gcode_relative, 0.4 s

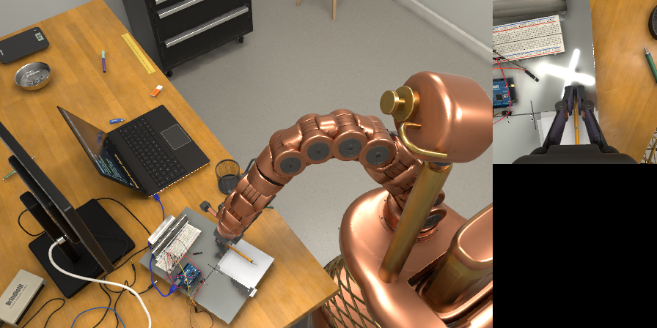R 335 491 50, 32 10 -94, 32 -95 0, 7. Camera -317 737 1356, 52 -29 -80, -55 -83 -6

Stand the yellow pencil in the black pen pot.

G91 G1 X0.1 Y0.0 Z21.2 A0.0 B0.0 C0.0 S0.3
